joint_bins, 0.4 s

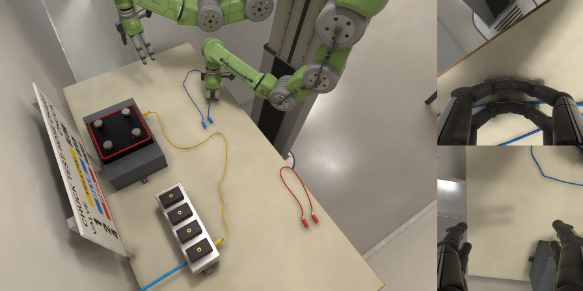R joints 36 -31 95 53 108 161 -18, 377 -417 186, 0 0 -100, 0 100 0, 126, tips 18 -74 147, 18 74 147, -18 74 147, -18 -74 147. L joints -71 -3 21 89 128 136 67, 202 -160 0, 0 1 -100, 68 73 1, 0, tips 18 8 130, 18 -4 130, -18 -4 131, -18 6 131. Torso joints 779. Base. Camera 700 440 895, -34 -38 -86, -76 65 1

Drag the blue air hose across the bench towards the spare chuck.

128 128 128 128 128 128 128 255 128 128 128 128 128 128 128 128 128 128 128 128 126 127 131 125 129 126 97 0 128 128 128 128 128 128 128 128 128 128 128 128 128 128 128 128
